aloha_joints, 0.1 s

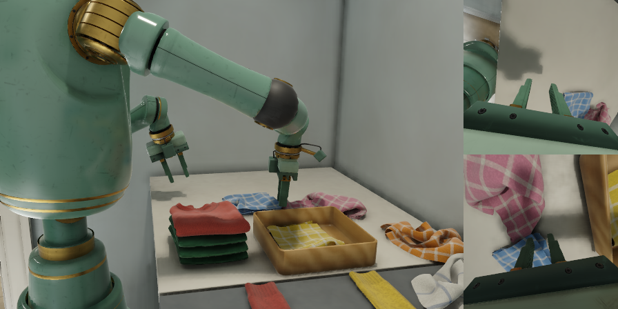R joints 66 34 -82 77 98 -89 -75, 505 -204 842, -3 7 -100, -59 -81 -4, 27. L joints 14 14 -49 123 50 -132 -14, 344 68 870, 33 -3 -94, 86 -39 32, 36. Torso joints 380. Base. Camera -233 -977 1222, 58 78 -24, 81 -59 1
[0.250, 0.242, -0.853, 2.146, 0.881, -2.295, -0.241, 0.33, 1.148, 0.596, -1.433, 1.351, 1.718, -1.547, -1.309, 0.25, 0.380, 0.000, 0.000, 0.000]

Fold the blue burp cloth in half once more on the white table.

[0.250, 0.243, -0.853, 2.146, 0.881, -2.295, -0.242, 0.33, 1.139, 0.613, -1.409, 1.338, 1.760, -1.522, -1.230, 0.31, 0.380, 0.000, 0.000, 0.000]
